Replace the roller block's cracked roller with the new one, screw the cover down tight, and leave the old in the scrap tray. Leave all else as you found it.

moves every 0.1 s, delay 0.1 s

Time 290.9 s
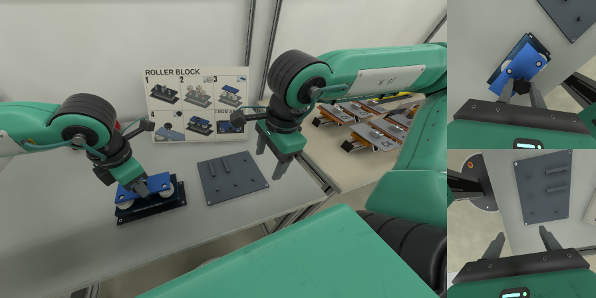C546 R529578311500600500469500595076e620526326 L445591299500600500570500429035e360529262

L499502499500553500500e500511504
L499502499501552500500
L499502499501552500500
L499501499501553500500e500511503
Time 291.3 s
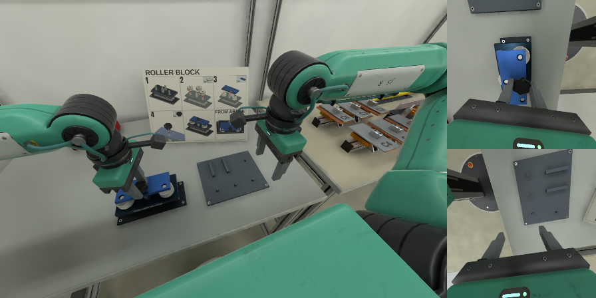C546 R529579311500600500469500595076e620526327 L445591299500600500499500400035e359534263

L500501499501552500500
L500500499501553500500
L500500499500552500500e498509502
L500500498500552500500
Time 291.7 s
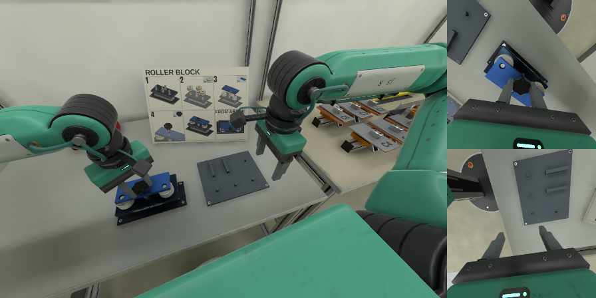C546 R529579311500600500469500595076e620526326 L445591299500600500436500423035e359538265

L500499498501553500500
L500499498500552500500
L499498498500552500500e499508501
L499498498500552500500
